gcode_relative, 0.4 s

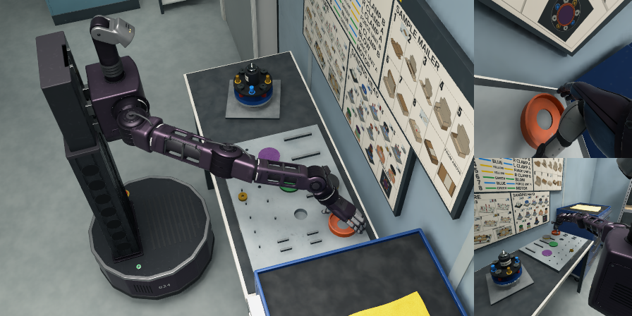R 614 -542 47, 0 0 -100, 74 -67 0, 81, tips 13 -25 95, 17 101 97, 4 102 98, -11 101 95, -24 98 78. Base. Camera 131 -1399 1577, 12 61 -78, 96 -28 -7

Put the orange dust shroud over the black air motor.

G91 G1 X-0.4 Y0.2 Z-8.0
M100 (thumb) 0.0 2.9 1.6
M100 (index) -0.1 -1.3 0.5
M100 (middle) 0.0 -1.7 0.0
M100 (ring) 0.1 -1.0 0.5
M100 (little) -0.5 -1.0 0.9
